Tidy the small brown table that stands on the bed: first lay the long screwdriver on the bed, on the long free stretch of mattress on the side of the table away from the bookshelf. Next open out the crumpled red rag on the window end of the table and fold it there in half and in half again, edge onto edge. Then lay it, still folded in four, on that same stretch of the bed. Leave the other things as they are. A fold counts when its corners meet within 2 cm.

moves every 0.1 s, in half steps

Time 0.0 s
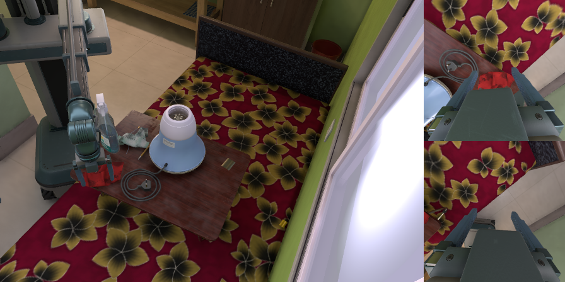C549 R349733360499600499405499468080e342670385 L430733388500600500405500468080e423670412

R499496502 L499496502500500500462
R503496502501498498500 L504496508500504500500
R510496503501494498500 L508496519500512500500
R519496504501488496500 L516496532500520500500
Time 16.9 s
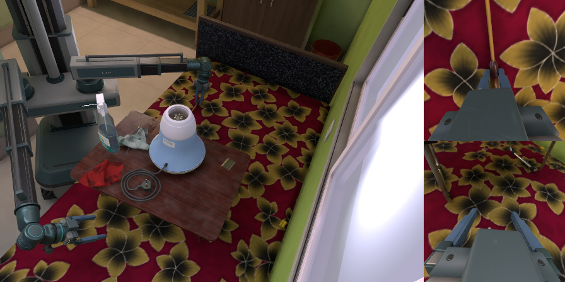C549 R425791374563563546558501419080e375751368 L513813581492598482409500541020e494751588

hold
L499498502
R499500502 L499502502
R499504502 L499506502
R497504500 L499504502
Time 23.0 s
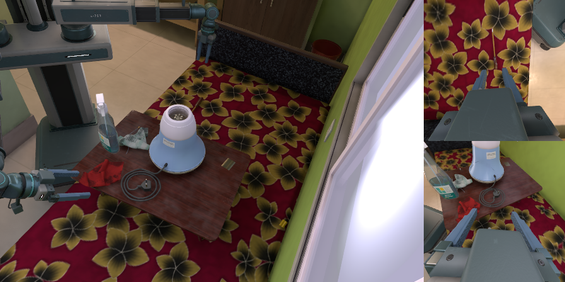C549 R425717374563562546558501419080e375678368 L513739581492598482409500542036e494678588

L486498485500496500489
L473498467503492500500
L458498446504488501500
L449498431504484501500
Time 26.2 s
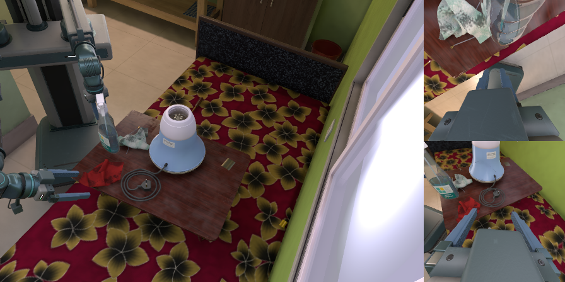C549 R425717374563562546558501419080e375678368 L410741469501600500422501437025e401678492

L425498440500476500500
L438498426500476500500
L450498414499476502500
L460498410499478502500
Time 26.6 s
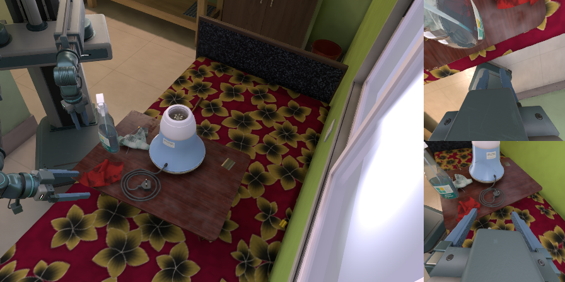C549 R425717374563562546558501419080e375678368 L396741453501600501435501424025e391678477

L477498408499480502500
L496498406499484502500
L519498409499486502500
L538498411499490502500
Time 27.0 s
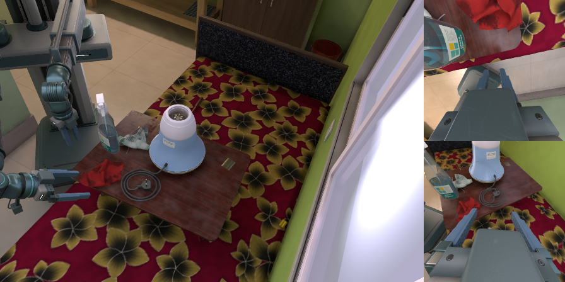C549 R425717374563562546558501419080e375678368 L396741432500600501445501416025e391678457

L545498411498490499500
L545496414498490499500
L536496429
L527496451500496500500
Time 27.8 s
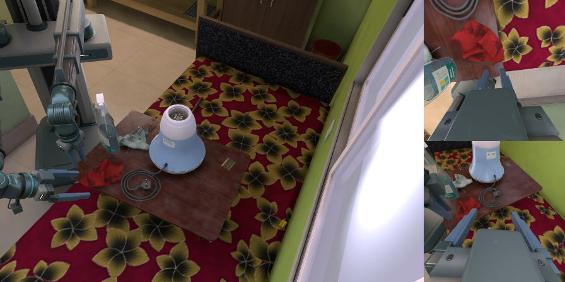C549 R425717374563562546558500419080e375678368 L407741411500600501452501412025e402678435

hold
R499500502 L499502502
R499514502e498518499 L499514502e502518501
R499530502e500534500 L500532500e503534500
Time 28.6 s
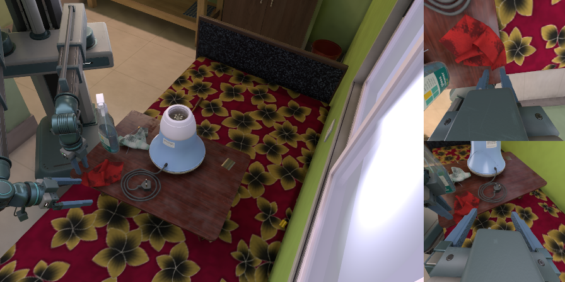C549 R425728373563562546558501419080e375688368 L407752411500600501452501412025e402688435

hold
hold
hold
hold
R500498503 L499500502
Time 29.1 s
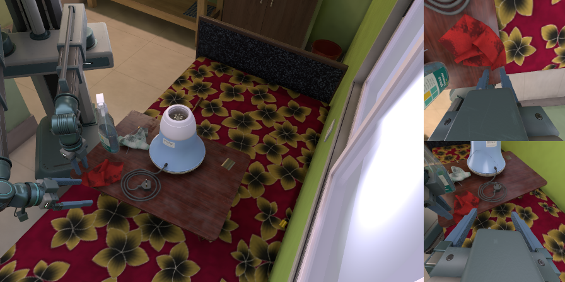C549 R425728373563562546558501419080e375689368 L407752411500600501452501412025e402689435

R500510503e500516500 L499512502e502516501
R499524502e500530500 L500526500e503530500
R499532502e498538499 L500534500e503538500
R499528502e498532499 L500528503e502532501
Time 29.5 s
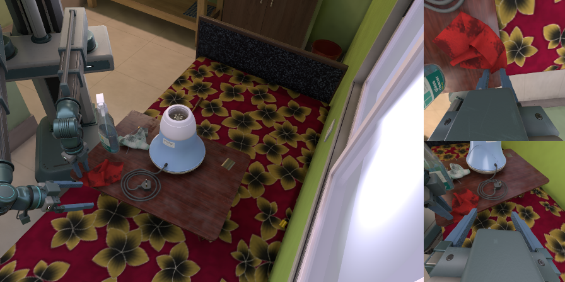C549 R425734374563562546558501419080e375694368 L407757411500600501452501412025e402694435

Re500516500 L500514503e502516501
L499500502e500504500
Le501500498
hold
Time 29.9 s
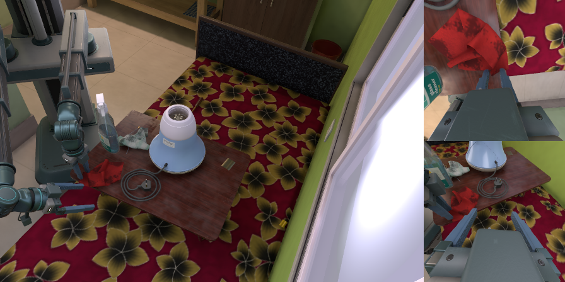C549 R425736374563562546558501419080e375696368 L407759411500600501452501412025e402696435

hold
R500498500
R500502500 L499502502
R499502502 L499504502
hold
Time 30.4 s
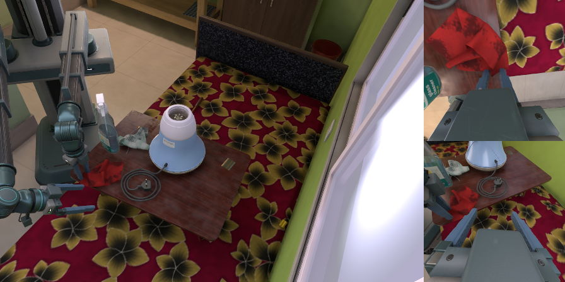C549 R425737374563562546558500419080e375697368 L407760411500600500452501412025e401697435

R499496502
hold
hold
L500498500500500500475
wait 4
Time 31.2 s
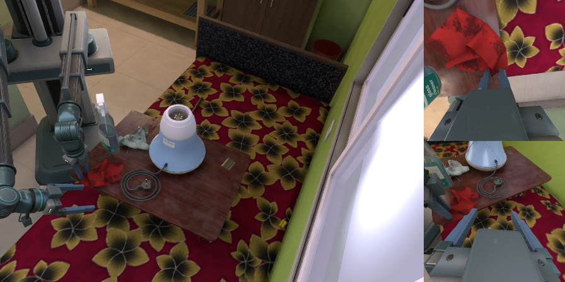C549 R425737373563562546558501419080e375697368 L407760411500600500452500412012e402697435

L500498503
hold
hold
hold
R499490502 L499492502
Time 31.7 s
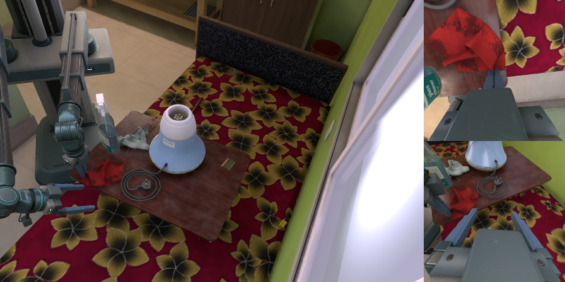C549 R425737373563562546558501419080e375697368 L407760411500600500452500412002e402697435

R499476502e500482500 L499478502e500482500
R499458502e498466499 L499460502e500466500
R499446502e498456499 L499446502e500456500
R499442502e497454498 L499444502e500454500
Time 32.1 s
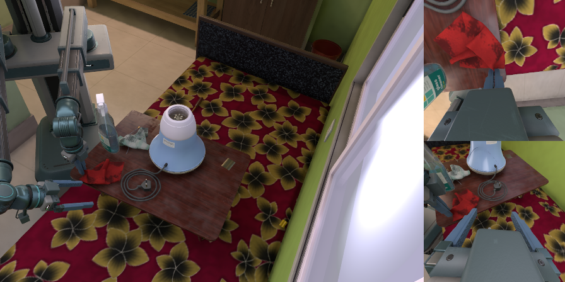C549 R425730373564562546558500419080e374691368 L407754411500600500452501412002e402691435

R499446502e498456499 L499446502e500456500
R500456503e502458501 L499454502e501458498
R500472503e502474501 L500470500e501474498
hold
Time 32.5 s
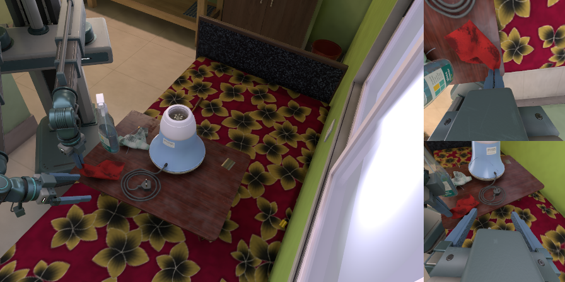C549 R425721374563562546558500419080e375682368 L407745411500600500452501412002e402682435

hold
hold
hold
hold
R499488502e500494500 L499490502e502494501
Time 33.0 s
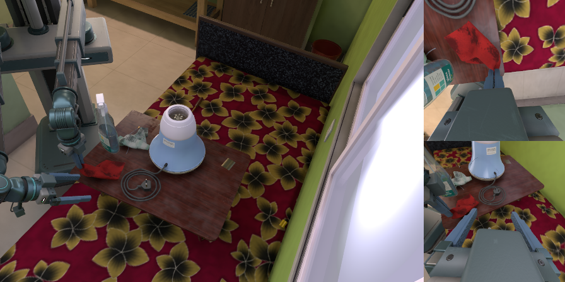C549 R425722374563562546558501419080e375682368 L407745411500600500452501412002e402682435

R499478502e500482500 L499478502e500482500
R499466502e500470500 L499466502e500470500
R499456502e498462499 L500456503e500462500
R499446502e497456498 L500448503e502456501
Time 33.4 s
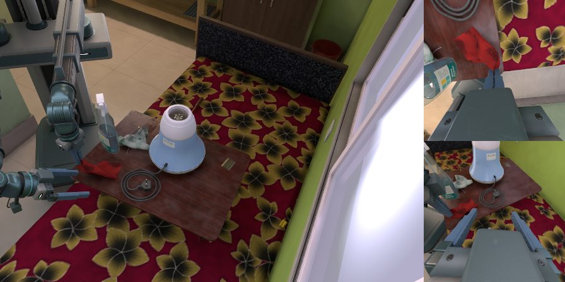C549 R425715374563562546558501419080e374676368 L407738411500600500452501412002e402676435

R499438502e495456496 L499438502e500456500
R502440501e497456498 L499440502e500456500
R502442501e498456499 L499438502e500456500
R500446503e498456499 L499440502e500456500
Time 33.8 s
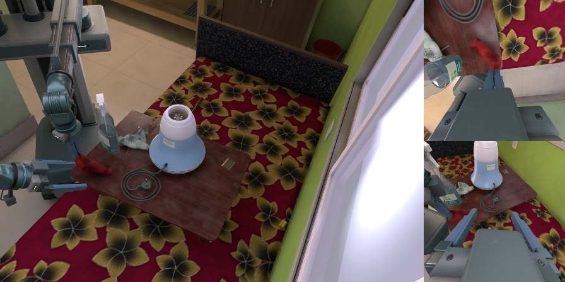C549 R425704373564561547558501419080e374666367 L407728411500600501452501412002e402666435

R498446503e498456499 L499440502e500456500
R499444502e498456499 L499438502e500456500
R499446502e498456499 L499440502e501456498
R499446502e498456499 L499438502e501456498
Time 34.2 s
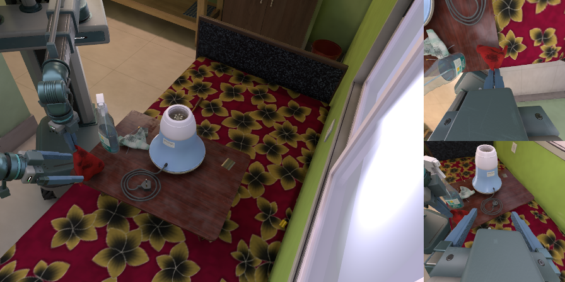C549 R425694373564561546558501419080e374656367 L407718411500600501452501412002e401656435

R500446503e500456500 L499440502e501456498
R500444503e498456499 L499438502e501456498
R499446502e498456499 L499440502e501456498
R499446502e498456499 L500440503e501456498
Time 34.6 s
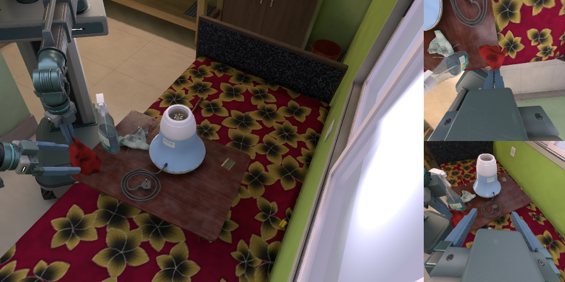C549 R425684373564561546558501419080e374646368 L407708411500600501452501412002e401646435

R499446502e498456499 L500440503e503456500
R499450502e500456500 L499444502e501456498
R499460502e503458502 L499454502e501458498
R500472503e503472502 L499468502e501472498
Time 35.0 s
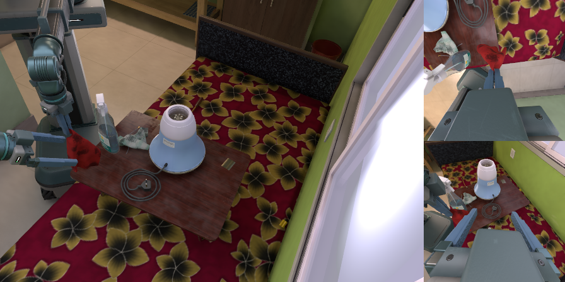C549 R425675373563562546558501419080e374636368 L407699411500600500452501412002e401636435

hold
hold
L500498500
hold
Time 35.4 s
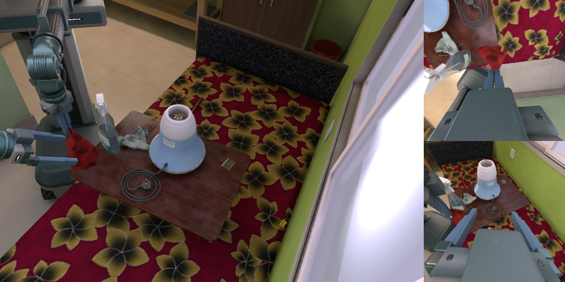C549 R425675373563562546558501419080e375635368 L407698411500600500452501412002e402635435

hold
hold
hold
hold
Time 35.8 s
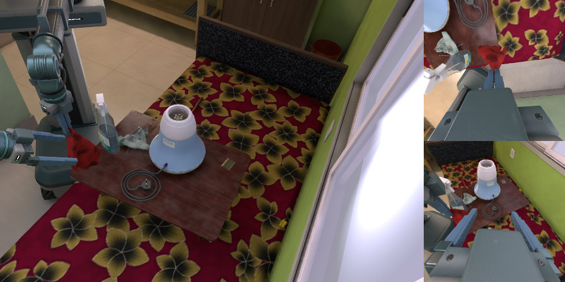C549 R425675374563562546558501419080e375635368 L407698411500600500452501412002e402635435

hold
hold
hold
hold
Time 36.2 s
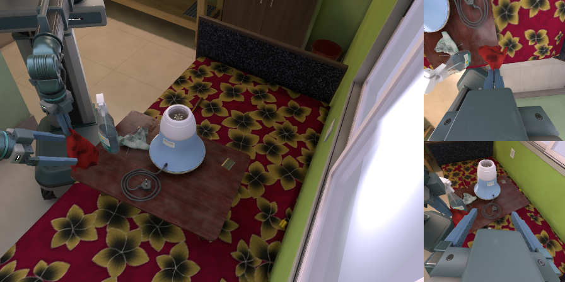C549 R425675373563562546558501419080e375635368 L407698411500600500452501412002e402635435

hold
hold
hold
hold
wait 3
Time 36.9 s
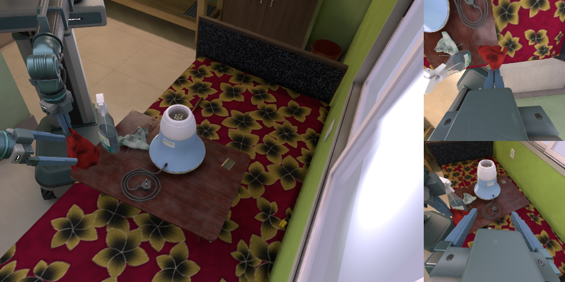C549 R425675373563562546558501419080e375635368 L407698411500600500452501412002e402635435

hold
hold
hold
hold
L503496502496494502500
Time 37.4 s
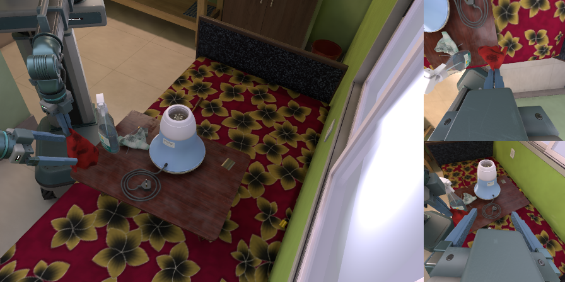C549 R425675373563562546558501419080e375635368 L407698411500600500452500412002e402635435

L510496503494486505500
L518494503491478508500
L522494504492472511500
L525494504490470513500
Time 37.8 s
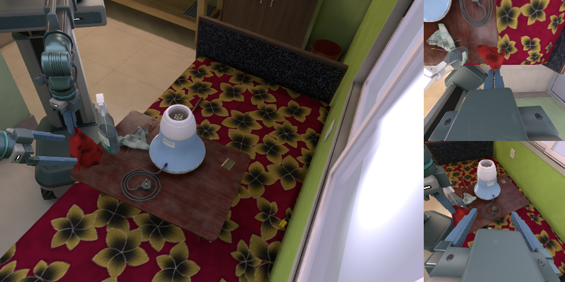C549 R425675374563562546558501419080e375635368 L411698411494600494469492405002e407635439

L523494503490470513500
L523492503490470513500
L523492503490470513500
L525490504492470514500
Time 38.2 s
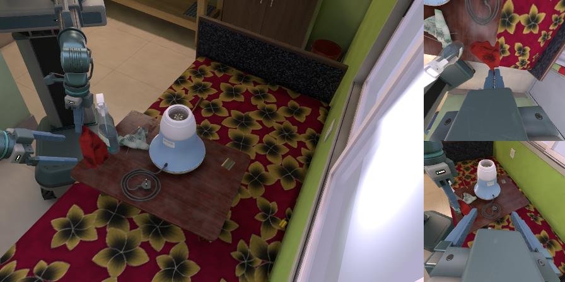C549 R425675374563562546558501419080e375635368 L417697411487598484492483402002e416635444

L525490504494470515500
L522488504494472515500
L522488504492472517500
L523486503494472518500
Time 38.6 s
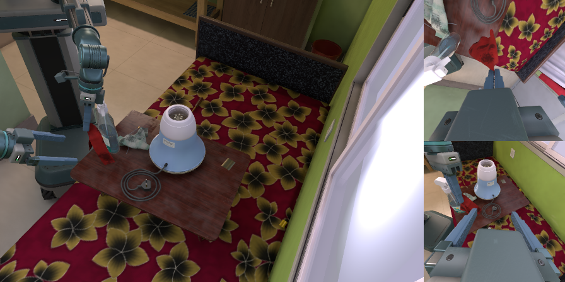C549 R425675374563562546558501419080e375635368 L422695412479595476516479404002e424635449

L523484503494472518500
L523484503496472519500
L525482504496472519500
L525482504496474519500
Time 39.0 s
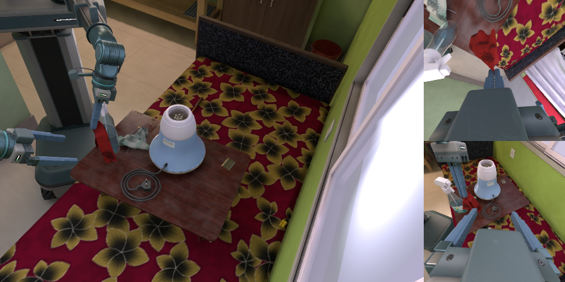C549 R425675374563562546558501419080e375635368 L428692412472590467538480410002e432635454

L522480504497474520500
L520478503496474522500
L523478503496474522500
L523476503497476523500
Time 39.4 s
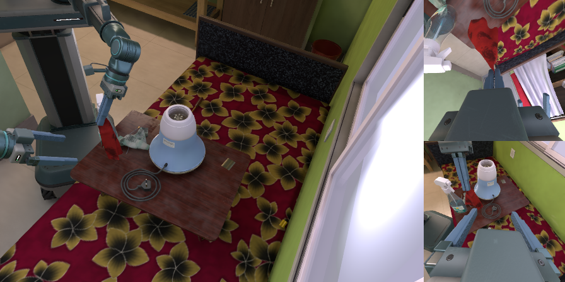C549 R425675374563562546558501419080e375635368 L433688413464584459558486420002e440635459

L520474503498476526500
L520472503498476526500
L520472503497478523500
L518476503498484519500
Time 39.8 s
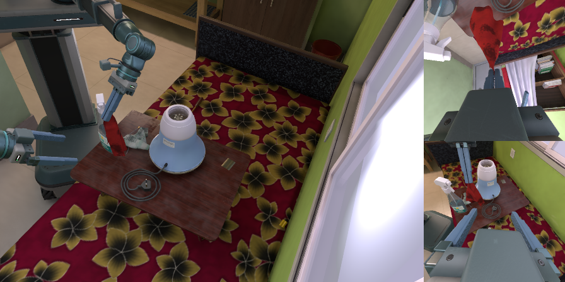C549 R425675374563562546558501419080e375635368 L438683413457576451572496431002e449635463

L512482501499488514500
L506488502
hold
L499496502500500500500
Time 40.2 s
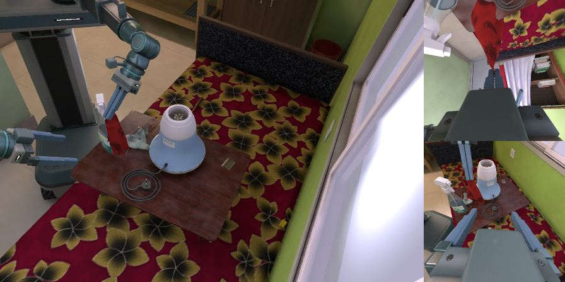C549 R425675374563562546558501419080e375635368 L439682413455574449575500434002e452635465

hold
hold
hold
hold
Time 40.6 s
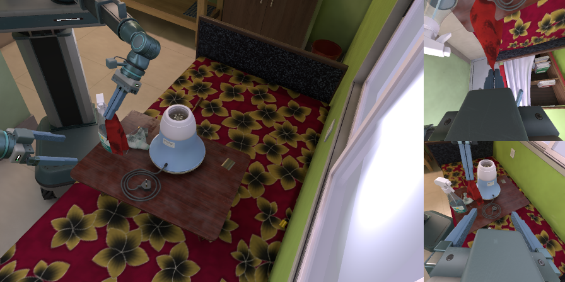C549 R425675374563562546558501419080e375635368 L439682413455574449575500434002e452635465

hold
hold
hold
hold
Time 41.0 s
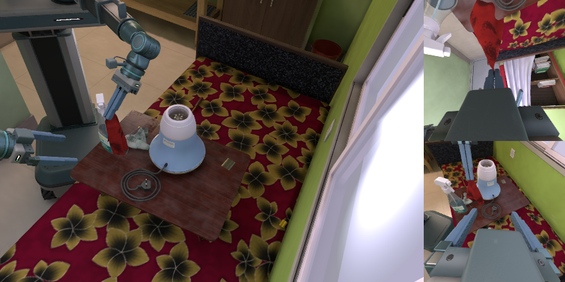C549 R425675374563562546558501419080e375635368 L439682413455574449575500434002e452635465

hold
hold
hold
L499502502501506496500
L503508500502512491500
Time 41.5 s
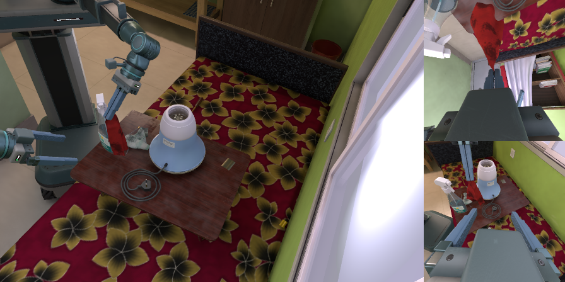C549 R425675374563562546558501419080e375635368 L439682413455575451573499431002e452635464

L504514498505520486500
L507520498506526482500
L508520496506528482500
L510518497505530484500
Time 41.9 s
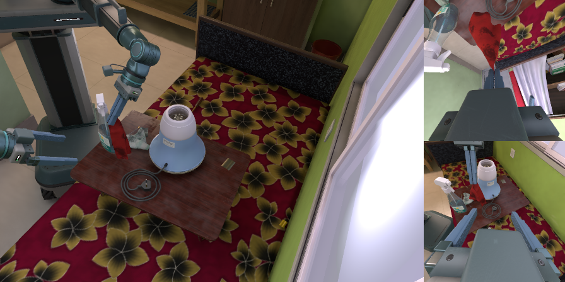C549 R425675374563562546558501419080e375635368 L441687412457582463558494419002e453635457

L508516499505532484500
L507514498504532485500
L507512498505532486500
L510510497506532489500
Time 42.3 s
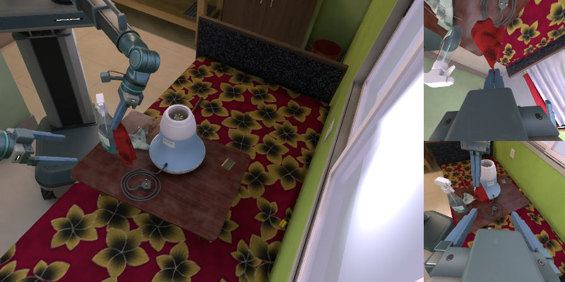C549 R425675374563562546558501419080e375635368 L443691411459588477536492407002e455635448

L510508497506534489500
L508506496504534491500
L507504498504534491500
L508504499505534494500
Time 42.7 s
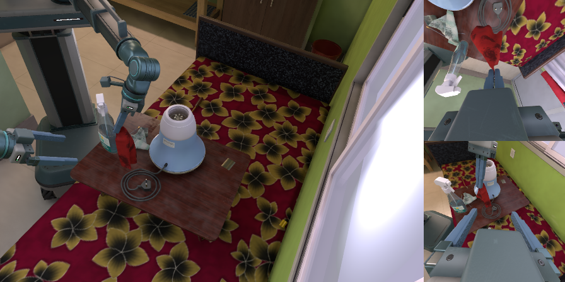C549 R425675374563562546558501419080e375635368 L445693410460591490510494401002e456635439

L510502497506534495500
L508500496505536496500
L508498496505536496500
L507498498506534499500
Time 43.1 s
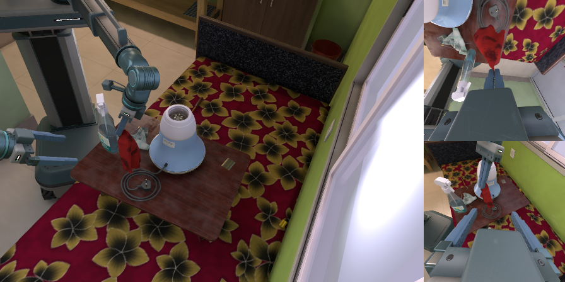C549 R425675374563562546558501419080e375635368 L448693409462593504484498401002e458635429

L506496499506526499500
L506496499503520500500
hold
hold
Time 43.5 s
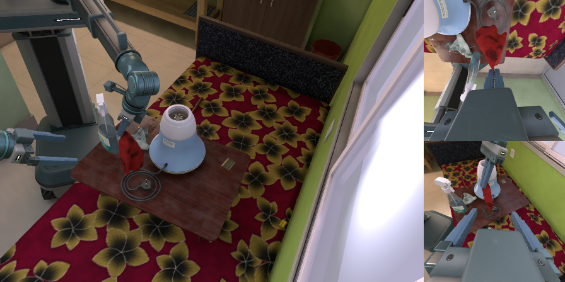C549 R425675374563562546558501419080e375635368 L449693409463592511472500404002e459635424

hold
hold
R499506502e498512499 L499508502e501512496
R499524502e498530499 L499524502e501530496
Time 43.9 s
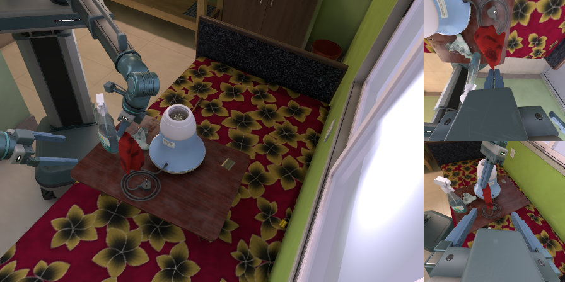C549 R425676374563562546558500419080e375636368 L449695409463592511472500404002e459636424

R497540500e500540500 L499540502e500540497
R497546500e502544501 L499546502e497544498
R499546502e502544501 L499548502e497544498
R499538502e500544500 L499540502e501544496
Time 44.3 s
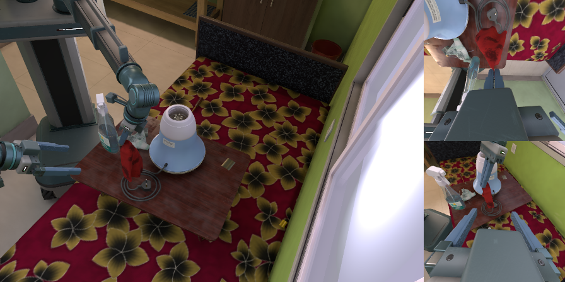C549 R425687373563563546558500419080e375646368 L449705409464593510472500404002e459646424

R499524502e498534499 L497528500e504534495
R499508502
L499496502500502500500
hold
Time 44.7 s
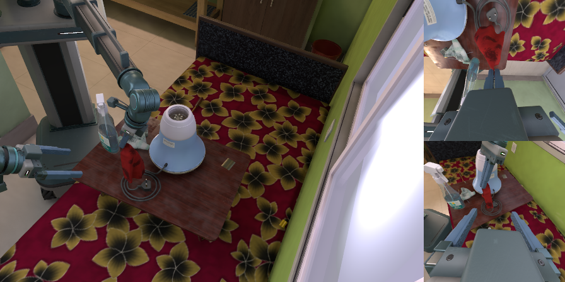C549 R425689374563562546558501419080e375650368 L449708409463592511471500404002e459650424

hold
hold
hold
hold
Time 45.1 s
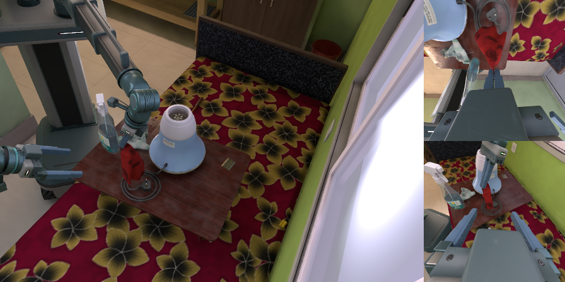C549 R425689373563562546558501419080e375650368 L449708409463592511471500404002e459650424

R498500503e498506499 L498502503e501506498
R498510503e498516499 L498510503e501516498
R497514500e498520499 L499514502e502520497
R498508499e500512497 L500508500e502512497
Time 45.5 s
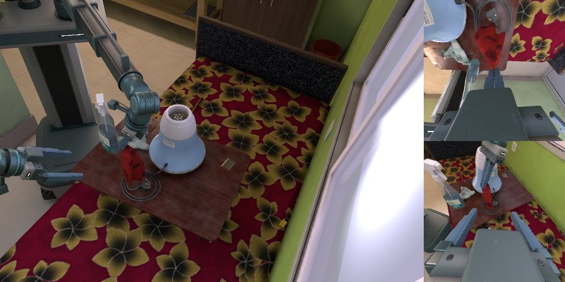C549 R425692373563562546558501419080e375652368 L449711409463592511471500404002e459652424

R499498502
hold
hold
hold
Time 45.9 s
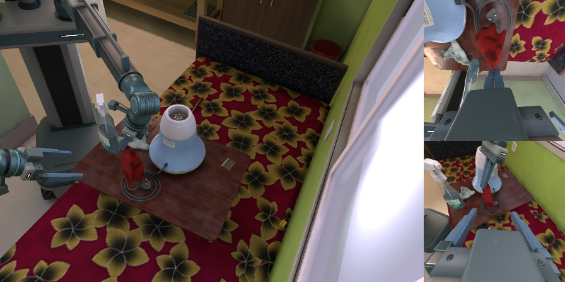C549 R425692374563562546558501419080e375653368 L449711409463592511471500404002e459653424

L511498496
L523498490500500497500
L539500482499500494500
L549502475498500493500
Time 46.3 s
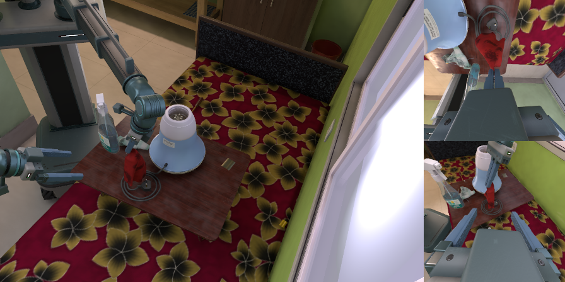C549 R425692374563562546558501419080e375653368 L455712405466593510471500404002e463653421

L553502473496500492500
L555502474497500490500
L553500473499500492500
L555500471498500493500
